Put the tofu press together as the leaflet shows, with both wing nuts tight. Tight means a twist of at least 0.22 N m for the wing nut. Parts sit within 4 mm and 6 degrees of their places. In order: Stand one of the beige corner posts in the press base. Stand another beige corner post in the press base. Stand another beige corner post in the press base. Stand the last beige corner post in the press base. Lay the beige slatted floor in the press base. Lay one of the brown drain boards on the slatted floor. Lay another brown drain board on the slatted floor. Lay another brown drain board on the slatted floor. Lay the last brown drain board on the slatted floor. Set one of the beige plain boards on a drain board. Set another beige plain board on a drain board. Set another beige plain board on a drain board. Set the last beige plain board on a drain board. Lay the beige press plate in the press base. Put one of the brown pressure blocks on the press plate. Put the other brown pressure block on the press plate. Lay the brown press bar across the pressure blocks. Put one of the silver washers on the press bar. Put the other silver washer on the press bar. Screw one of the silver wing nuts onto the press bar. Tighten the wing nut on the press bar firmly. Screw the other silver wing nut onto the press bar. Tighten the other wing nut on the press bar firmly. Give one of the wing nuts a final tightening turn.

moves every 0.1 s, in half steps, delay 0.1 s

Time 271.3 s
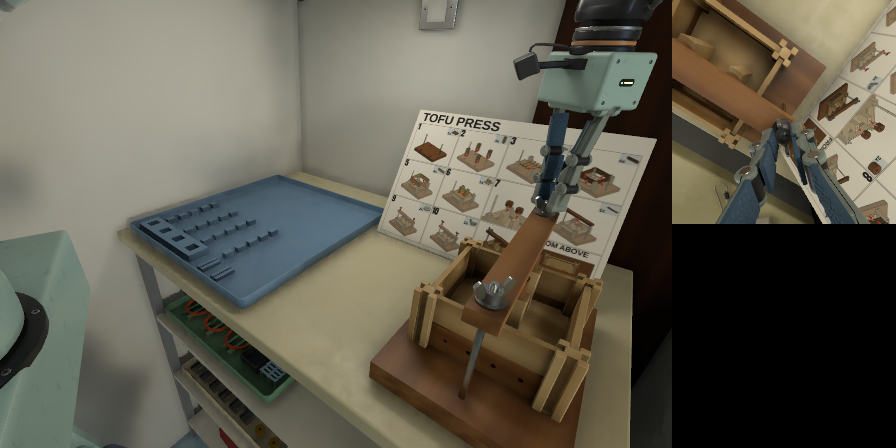C527 R579543363500600499494501600017e502457322

R500502498500608500500
R500502498500608500500
R500500498500606500500
R500500498500606500500
R500500498500608500500
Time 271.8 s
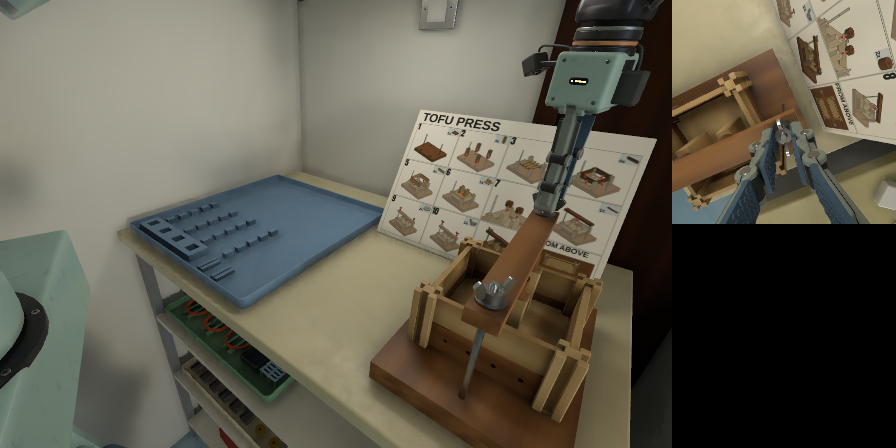C527 R579543362499600500582501557017e500458326

R500500498498608500500
R500500498498608500500
R498500498500608500500
R498500500500608500500
R500500500500608500500
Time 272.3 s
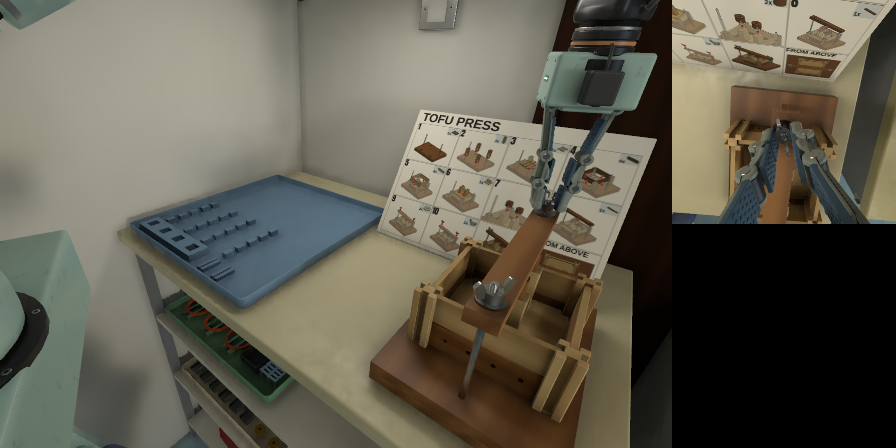C527 R579544361499600502591501459017e497459331

R500500500500600500500
R500500500500560500500
R500500498500522502500
hold
hold
